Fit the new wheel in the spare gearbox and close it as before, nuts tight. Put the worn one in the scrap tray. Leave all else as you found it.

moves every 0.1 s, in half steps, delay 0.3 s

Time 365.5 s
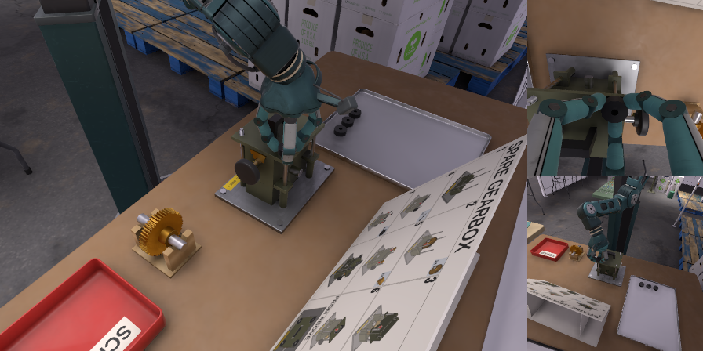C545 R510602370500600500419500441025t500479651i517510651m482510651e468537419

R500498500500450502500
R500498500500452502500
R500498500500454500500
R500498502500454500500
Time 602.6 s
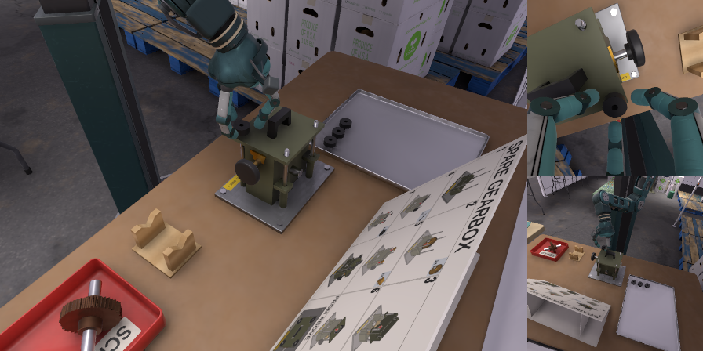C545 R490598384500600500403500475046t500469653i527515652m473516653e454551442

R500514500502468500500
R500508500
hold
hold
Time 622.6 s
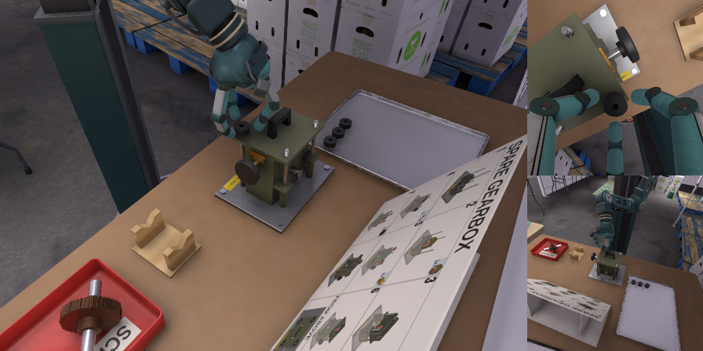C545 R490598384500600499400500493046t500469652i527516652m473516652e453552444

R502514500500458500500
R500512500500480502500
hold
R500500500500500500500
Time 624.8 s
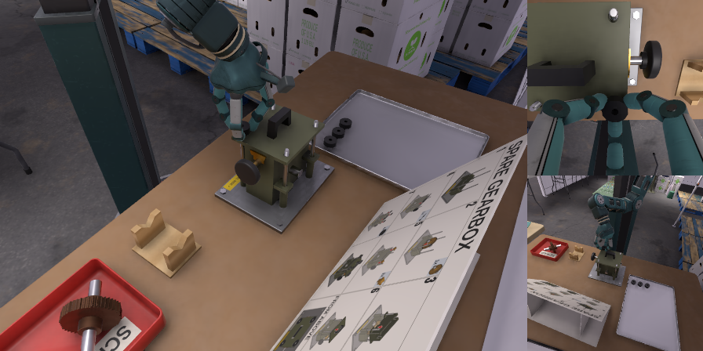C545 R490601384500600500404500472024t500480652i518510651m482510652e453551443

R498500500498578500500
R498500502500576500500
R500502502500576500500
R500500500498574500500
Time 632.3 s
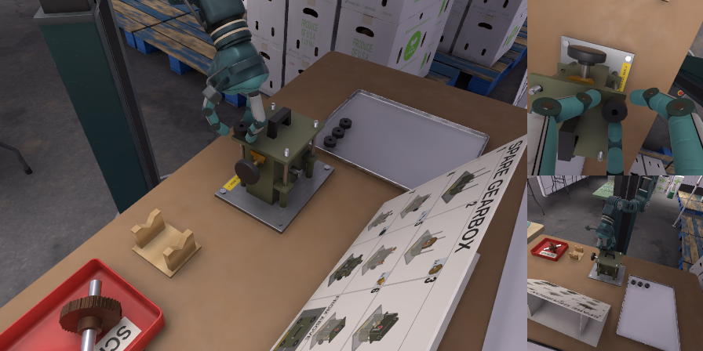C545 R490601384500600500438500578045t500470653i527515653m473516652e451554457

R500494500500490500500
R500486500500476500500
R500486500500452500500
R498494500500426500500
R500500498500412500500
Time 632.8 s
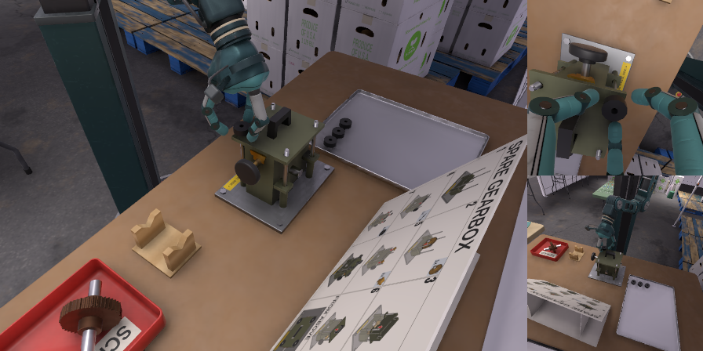C545 R490599384500600500431500573046t500469652i527516653m472516652e451554456

R500500498500410500500
R500500498500410500500
R500500498500408500500
R500500500502408500500
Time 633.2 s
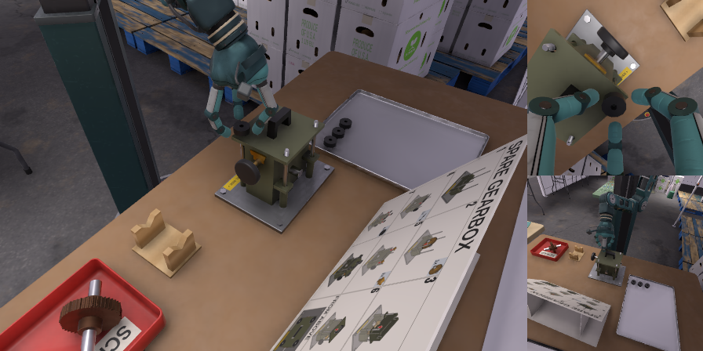C545 R490599384500600500402500519046t500469652i527516653m472516652e452553450

R500500500502410500500
R500506498500432500500
R500514500500458500500
R500512500502480502500
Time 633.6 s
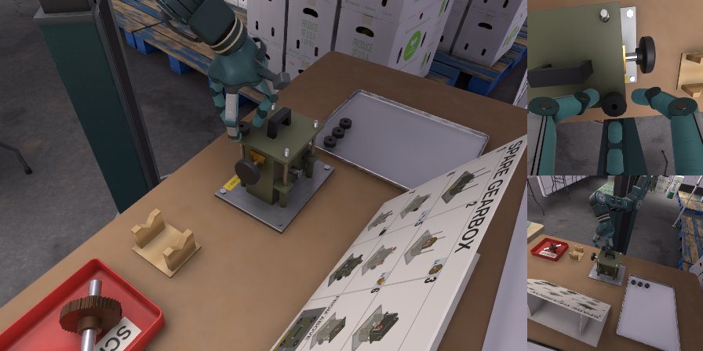C545 R490599384500600500413500451047t500469652i527516653m472516652e455550439

hold
R500502500500500500500
hold
R500500500t500501500i498499500m501499500
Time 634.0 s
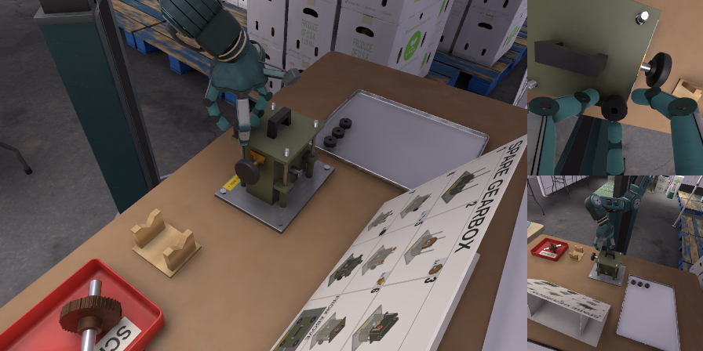C545 R490601384500600500424500435047t500469652i527516653m472516652e456548435

Rt500507500i493496500m506497500
Rt500512500i489494500m510494500
Rt500511500m510494500
Rt500505500m504498500
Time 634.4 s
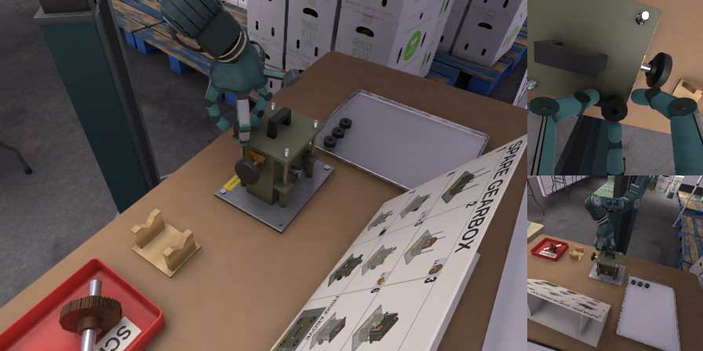C545 R490601384500600500424500435043t500471652i525515653m474515652e456548435

Rt500502499i498499499m502499500
Rt500510496i487493494m510494495
Rt500519491i476486486m521488488
R498500500500502500500t500527485i467481477m530483479
R498500500500524500500t500525486i470482478m527484481
R500500502500552500500t500519491i477487486m520489488
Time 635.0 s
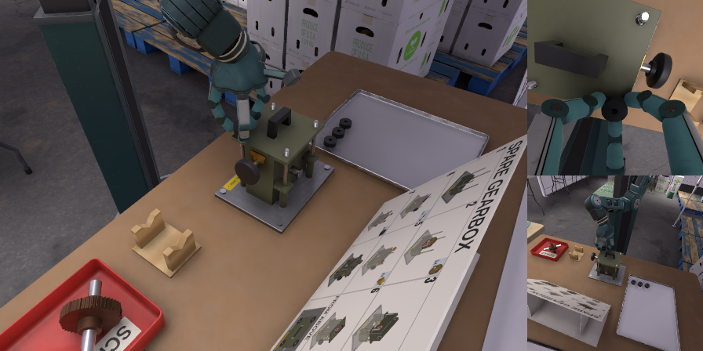C545 R490601384500600500424500435025t500479653i518510653m482510652e456548435

R500500502500566500500i479487487m519489489
R500500502500570500500t500521490i476486485m521488487
R500500502498570500500t500523488i473484482m524486484
R500498500498570500500t500521489i476485484m521487486
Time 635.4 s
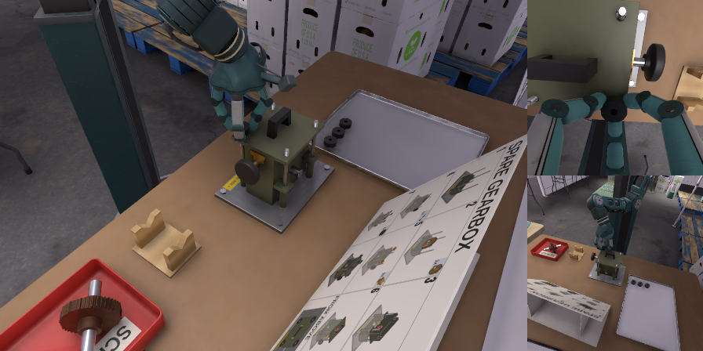C545 R490601384500600500407500463024t500479652i517510652m483510652e454550440

R500498500500570500500t500523488i473484482m524486484
R500500500500568500500t500520490i478486486m520488488
R500500500498568500500i478486486m520488488
R500500500498570500500i478486486m520488488
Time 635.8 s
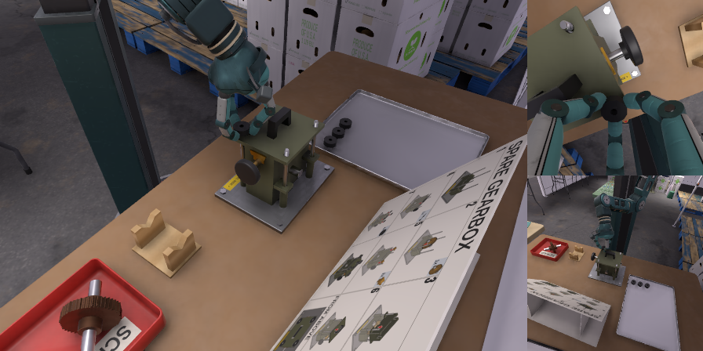C545 R490601384500600500401500516024t500479652i517510652m483510651e452553449

R502500500500570500500i478486486m520488488
R502500498500568500500
R502500498500546500500t500521489i476485484m521487486
Rt500523488i473483482m524485484
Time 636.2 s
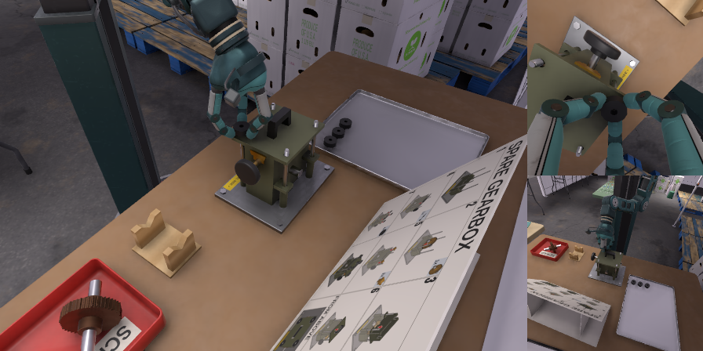C545 R490601384500600500423500564024t500479652i517510652m483510652e451554456

Rt500526486i471481479m527483481
R500500498500500500500t500527485i469481477m528482480
Rt500523487i473483481m525485483
Rt500510496i488492494m511493495
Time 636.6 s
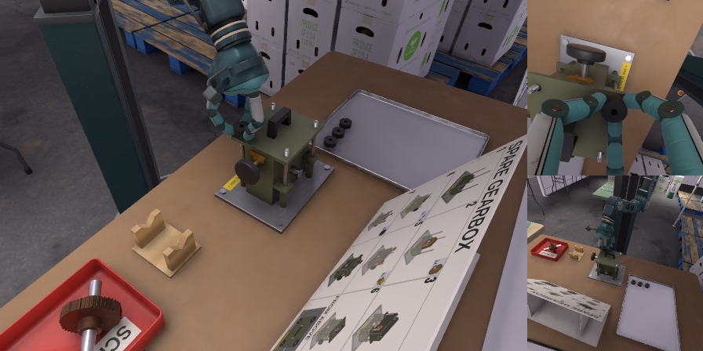C545 R490601384500600500438501578023t500479652i517510652m483510651e451554457

Rt500499500i500500501m500500501
Rt500499500i501501500m499501500
Rt500498500i501501500m499501500
Rt500498500i502501499m499501499
Rt500496499i504502499m497502499
R502500500t500493500i508505500m492504500
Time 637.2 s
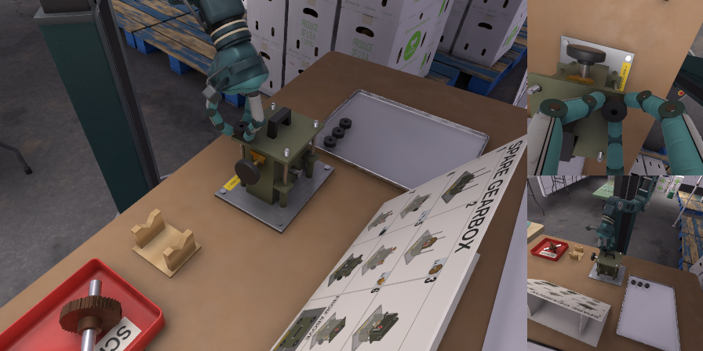C545 R490601384500600499438501578029t500477653i519511653m480511652e451554457

Ri507504500m491505500
Rt500496500m495503500
Rt500498500m499501500
hold
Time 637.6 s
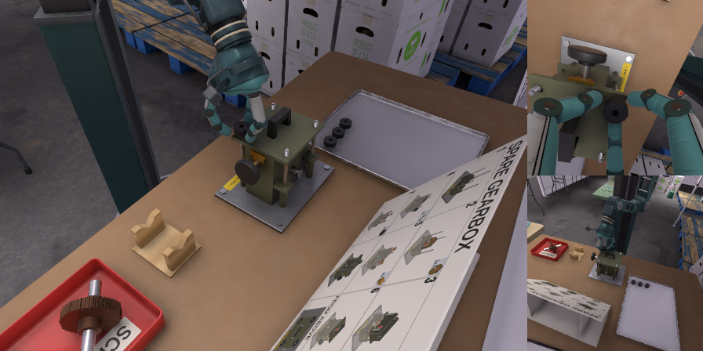C545 R490601384500600500438500578043t500471652i525515653m474515652e451554457

R500500502
R500492502500490500500
R500484500500478500500
R500486498500452500500
R500494500500426500500
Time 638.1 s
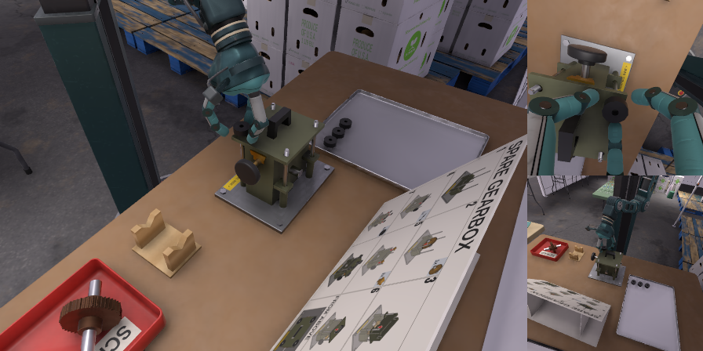C545 R490601384500600500435500576046t500469652i527516652m473516652e451554457

R500498500500412500500
R498500498500408500500
R500500498500408500500
R500500498500410500500
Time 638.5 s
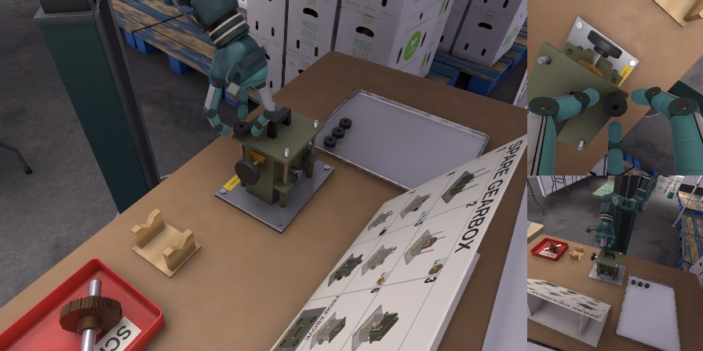C545 R490599384500600500407500536046t500469652i527516652m473516652e451553452

R500500498500410500500
R500500500502410500500
R500508500502432502500
R500516500500458502500
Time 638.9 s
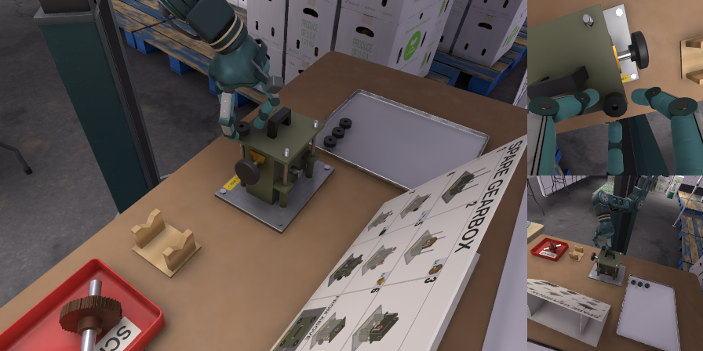C545 R490599384500600499406500467046t500469652i527516652m473516652e454551441

R500514500500480500500
hold
hold
R498500500500500500500
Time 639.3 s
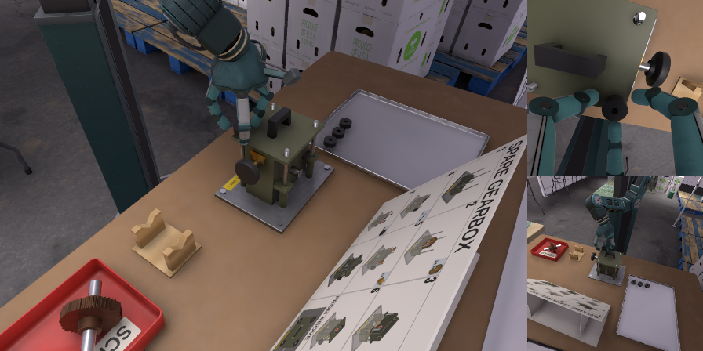C545 R490601384500600500424500435046t500469652i527516652m473516652e456548436

hold
R500500500t500501500i498499500m501500500
Rt500507500i494496500m506497500
Rt500512500i490494500m510494500
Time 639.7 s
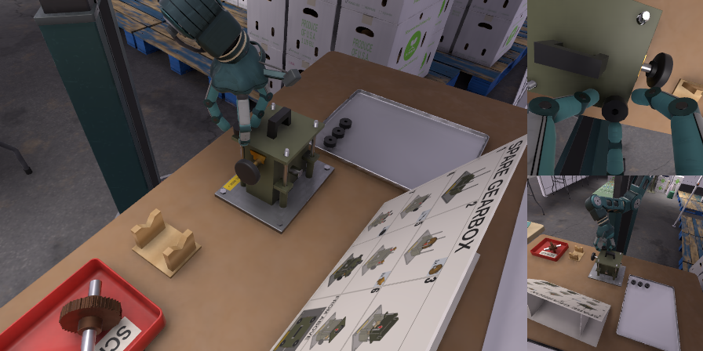C545 R490601384500600500424500435046t500469652i527516652m473516652e456548436

Rt500511500i490494500m510494500
Rt500505498i493496497m506496498
Rt500512494i484491491m514492492
R500500500500502500500t500518490i477486485m521488487
R500498500500524500500m520489488
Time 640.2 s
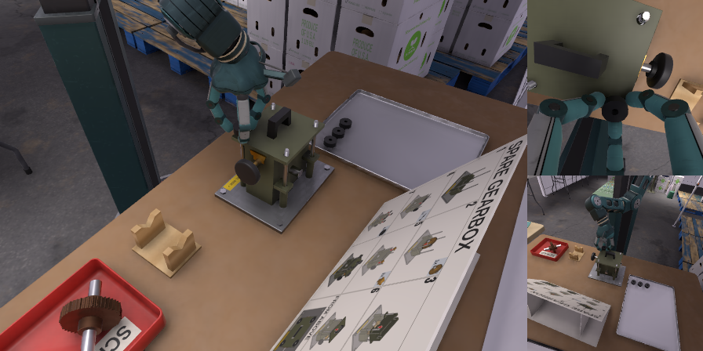C545 R490601384500600500424500435028t500478653i520511653m481511653e456548436

R500498500500552500500t500517492i479487487m519489489
R500498500500566500500
R500496500500570500500i479488488
R500496500500570500500
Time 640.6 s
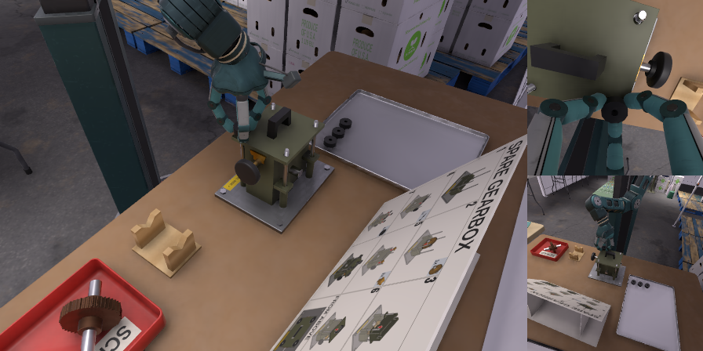C545 R490602384500600500416500446025t500479651i518510651m483510651e455550438

R500496500498570500500t500518491i478487486m520488488
R500496500498570500500t500517492i479487488m519489489
R500496500498570500500i479487488
R500496500498568500500i479487488
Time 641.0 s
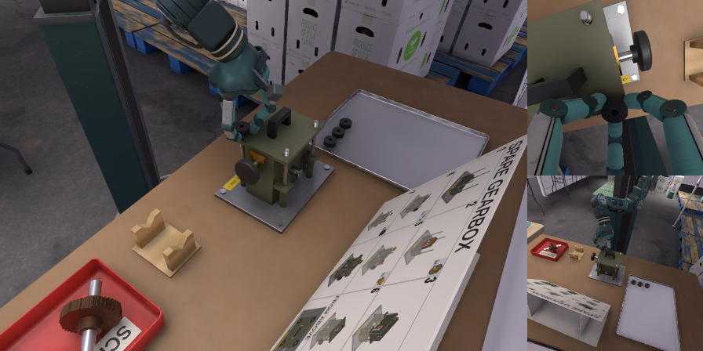C545 R490602384500600501400500496025t500479651i518510651m483510651e452552447

R500496500498568498500
R500496500500570498500
R500496500500568500500
R500496498498546500500
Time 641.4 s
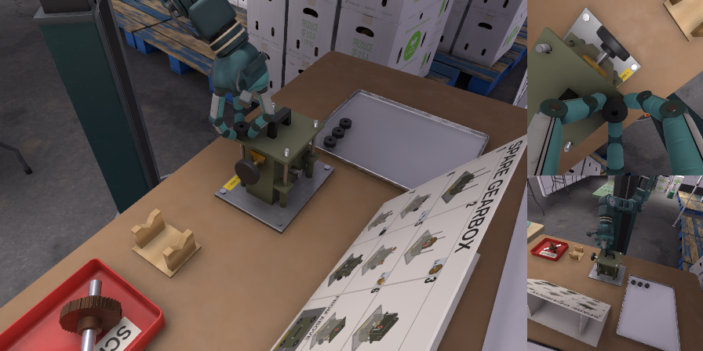C545 R490602384500600500412500547024t500479651i518510652m483510651e451554454

R500496498498518500500
Rt500519490i477485485m522486486
Rt500522489i474484482m524485484
Rt500520490i476485484m522486486
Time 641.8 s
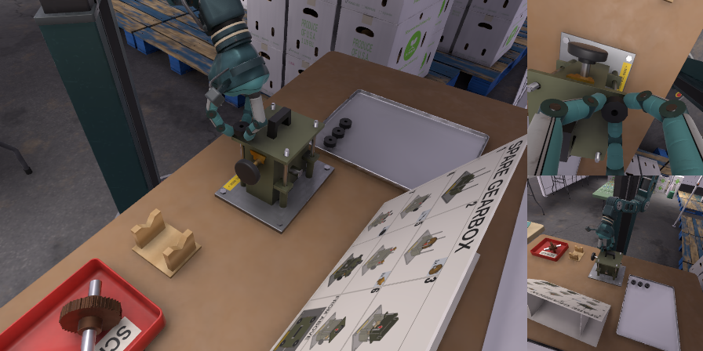C545 R490602384500600500438501578024t500479651i518510652m482510651e450554457

Rt500508496i489493495m510494495
Rt500499500i501500500m499500500
Rt500498500
Rt500498500i501501500m499501500
Rt500498500i502501500m499500500
Rt500496500i504502500m498501499
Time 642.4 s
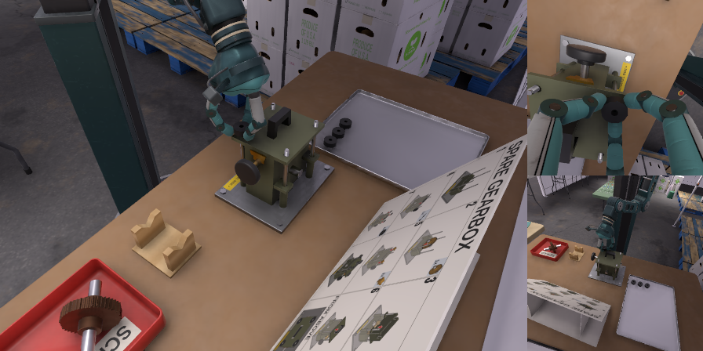C545 R490601384500600499438501578027t500478652i519511652m481511652e451554457

Rt500493501i507504500m494503500
R500502504m493504500
Rm495503500
R500500502t500498500m498501500
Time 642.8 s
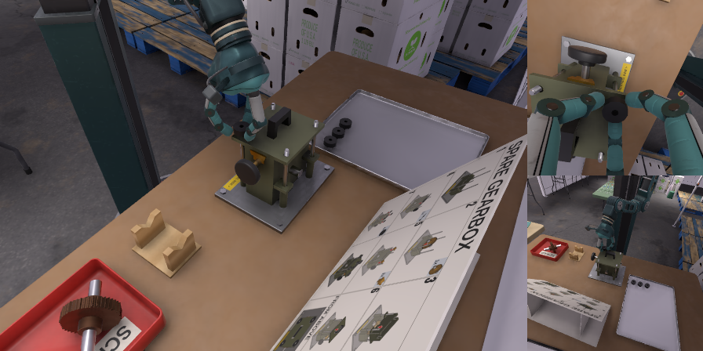C545 R490601384500600499438501578034t500475652i522513652m478513652e451554457

R500492500500490500500m500500501
R500484500500478500500t500499500
R498488500502452500500
R498496500502424502500
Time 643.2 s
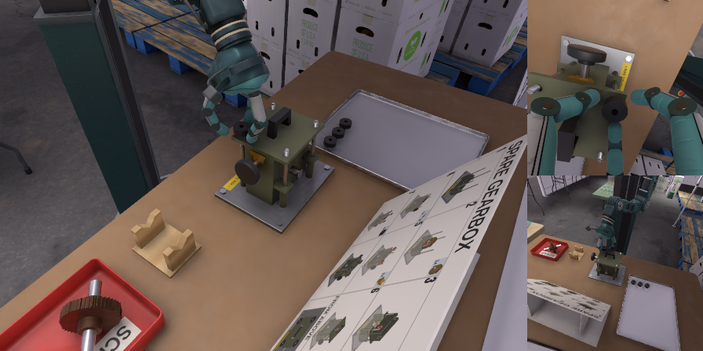C545 R490601384500600499437501578045t500470652i527515652m473516652e451554457

R500498498500412500500
R500500498500410500500
R500500498500410500500
R500500500500408500500
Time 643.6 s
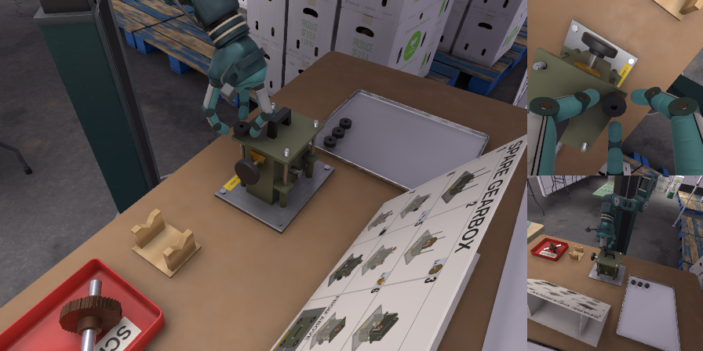C545 R490599384499600500410500543045t500469652i527516652m473516653e451553452

R500500500502408500500
R500500500502412500500
R502506498500432500500
R502514500500458500500
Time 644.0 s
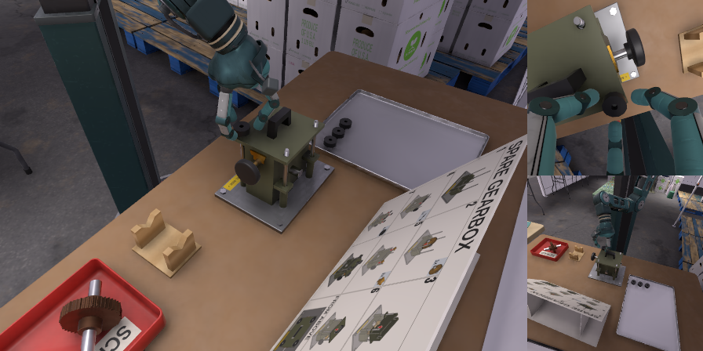C545 R490599384500600499403500475045t500469652i527516652m473516653e454551441

R500512500502478500500
hold
hold
R500500500
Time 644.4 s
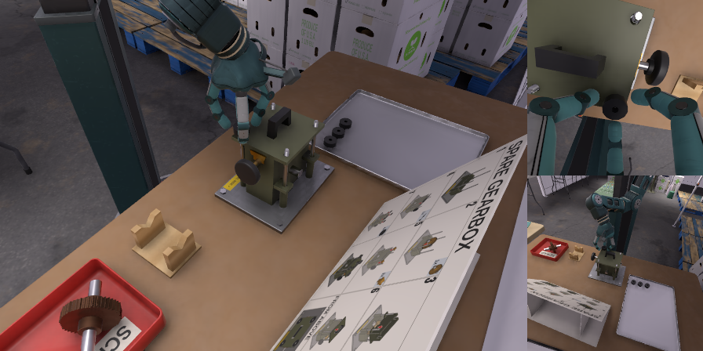C545 R490601384500600500423500436045t500469652i527516652m473516653e456548436

Rt500502500i499499500m502499500
Rt500507500i494497500m507496500
Rt500512500i490494500m511494500
Rt500508500i493496500m507496500
Rt500506498i492495497m509495496
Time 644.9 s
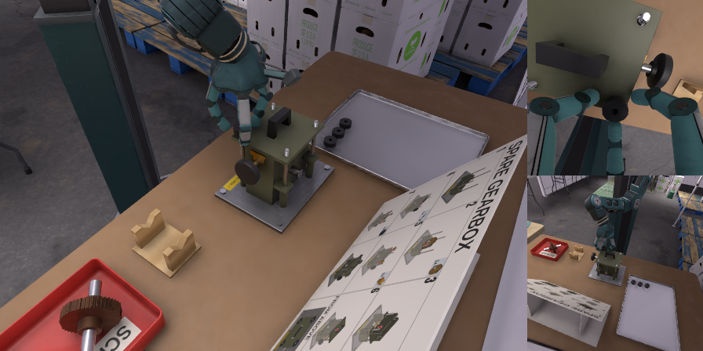C545 R490601384500600500424500435044t500470652i526515652m474515653e456548435

Rt500513494i483490491m518490490
Rt500521488i473485483m527485482
Rt500522488i472484482m528484481
R500498502500502500500
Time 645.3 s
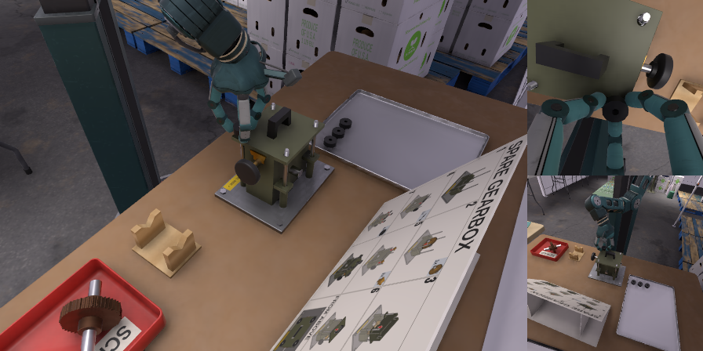C545 R490601384500600500424500435027t500479652i520511652m482511652e456548435

R500498500500524500500
R498498500500552500500m527484482
R498498502498568500500
R500498502498570500500t500522488i472484481m528483480
